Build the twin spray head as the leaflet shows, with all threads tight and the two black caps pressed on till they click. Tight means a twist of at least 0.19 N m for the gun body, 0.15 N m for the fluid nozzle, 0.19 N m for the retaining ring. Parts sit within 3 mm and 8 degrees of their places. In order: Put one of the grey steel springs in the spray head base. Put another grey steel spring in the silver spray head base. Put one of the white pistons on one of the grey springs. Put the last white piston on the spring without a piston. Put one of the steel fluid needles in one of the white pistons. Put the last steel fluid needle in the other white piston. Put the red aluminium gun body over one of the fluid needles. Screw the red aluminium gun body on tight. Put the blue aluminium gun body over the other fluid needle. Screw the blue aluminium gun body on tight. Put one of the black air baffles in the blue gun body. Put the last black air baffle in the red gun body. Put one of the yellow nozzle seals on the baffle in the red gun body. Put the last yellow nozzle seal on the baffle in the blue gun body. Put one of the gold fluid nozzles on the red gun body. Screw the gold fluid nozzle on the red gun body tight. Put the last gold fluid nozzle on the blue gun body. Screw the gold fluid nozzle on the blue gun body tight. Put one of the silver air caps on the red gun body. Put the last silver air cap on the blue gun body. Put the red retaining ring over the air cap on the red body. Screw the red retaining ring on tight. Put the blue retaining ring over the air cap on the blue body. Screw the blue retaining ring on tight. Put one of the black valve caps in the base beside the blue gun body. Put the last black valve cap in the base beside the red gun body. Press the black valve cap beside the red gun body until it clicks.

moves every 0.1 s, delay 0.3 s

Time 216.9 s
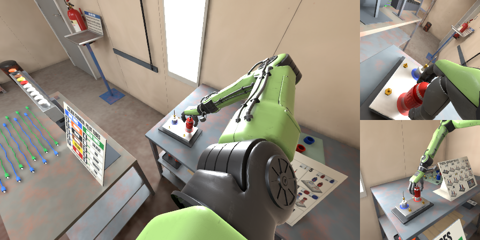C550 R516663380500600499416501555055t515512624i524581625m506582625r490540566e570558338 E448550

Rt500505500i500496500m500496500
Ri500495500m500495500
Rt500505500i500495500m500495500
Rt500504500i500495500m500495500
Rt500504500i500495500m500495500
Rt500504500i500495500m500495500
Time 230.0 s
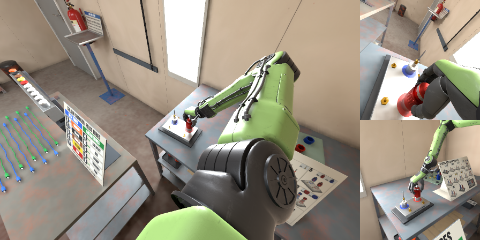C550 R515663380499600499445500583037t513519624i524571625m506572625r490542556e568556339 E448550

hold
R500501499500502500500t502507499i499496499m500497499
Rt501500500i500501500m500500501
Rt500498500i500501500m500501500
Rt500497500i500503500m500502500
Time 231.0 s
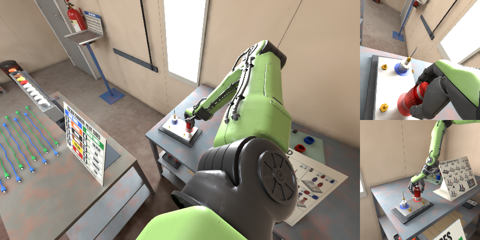C550 R516664380500600499465501594044t514516624i525575626m506575625r490543556e559551344 E448550

Rr500499505
R500499500500496500500r500499504
R500499500500489500500
R500500500500483500500
R501501500500481500500
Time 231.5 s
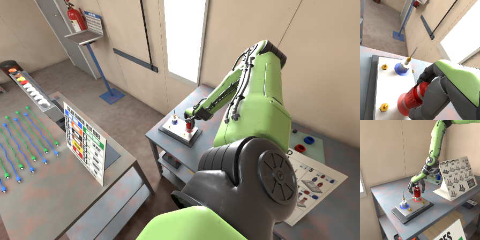C550 R516664380500600499465501594055t515512624i524582626m506582625r490541564e559551344 E448550

R500501500500482501500
R500501500500482501500
R500500500500482500500
R500499500500482500500
R500498500500482500500
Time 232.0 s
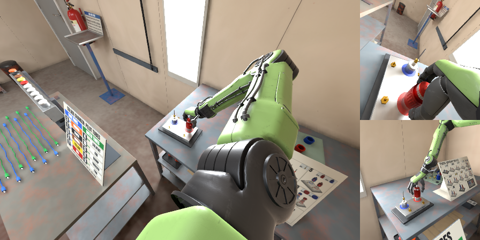C550 R516664380500600499441501581055t515511624i524582626m506582625r490540566e568556339 E448550

R500498500500481500500
R499498499500485500500
R499498499
R500499500
hold
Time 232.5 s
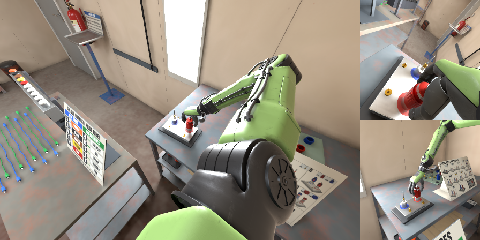C550 R516663380500600499418501557055t515511624i524582626m506582625r490540566e570558338 E448550

hold
Rt500505500i500495500m500495500
hold
Rt500505500i500495500m500495500
Rt500504500i500495500m500495500
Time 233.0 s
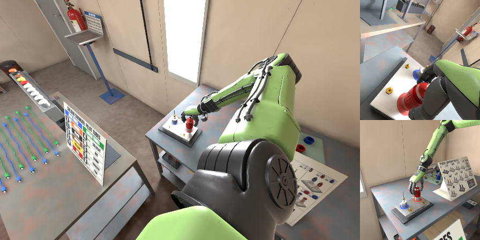C550 R516663380500600499415501552055t515512624i524582626m506582625r490540566e570557338 E448550

Rt500504500i500495500m500495500
Rt500504500i500494500m501495500
Rt500504500i500499500m501500500
Rt500501500i500498500m500499500
Rt500507499i499495499m500496499r500500499
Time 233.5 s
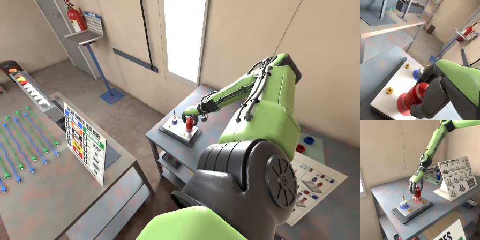C550 R516663380500600499415501552040t515519624i524574626m506574625r490540566e570557338 E448550

Rt501514497i499491498m500492498r500500497
Rt501518496i499489498m500490497
Ri499490498r500500497
Rt501518496i499489498m499490497r500500497
hold
R499501500500503500500r500501497
R499502500500509500500m500490497
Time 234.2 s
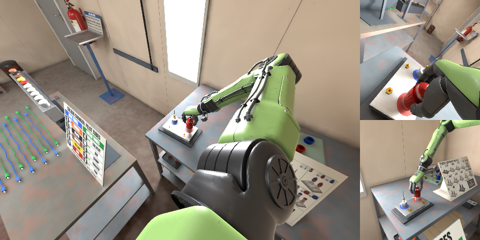C550 R516663380500600499415501552037t515521624i524572626m506573625r490541563e570557338 E448550

R500502500500513500500
R500502500500515500500t503519496m500491498r500501497
R500503500500516500500
R500502499500516500500
R501502499500516500500
